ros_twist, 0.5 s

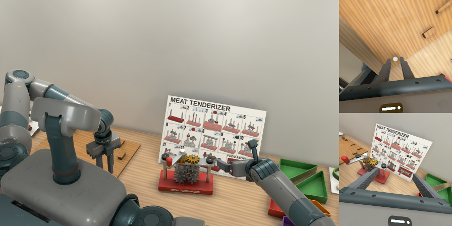R 608 -273 228, 65 53 -54, 63 -78 0, 128. L 463 220 54, 0 1 -100, 94 -34 0, 34. Base. Camera -460 -565 1169, 73 39 -57, 49 -87 2

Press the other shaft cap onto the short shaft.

right_twist: {linear: {x: 0.000, y: 0.000, z: 0.000}, angular: {x: 0.00, y: 0.00, z: 0.00}}
right_gripper: {position: 0.128}
left_twist: {linear: {x: 0.001, y: -0.001, z: -0.008}, angular: {x: 0.00, y: 0.00, z: 0.00}}
left_gripper: {position: 0.034}
cmd_vel: {linear: {x: 0.000, y: 0.000}, angular: {z: 0.000}}
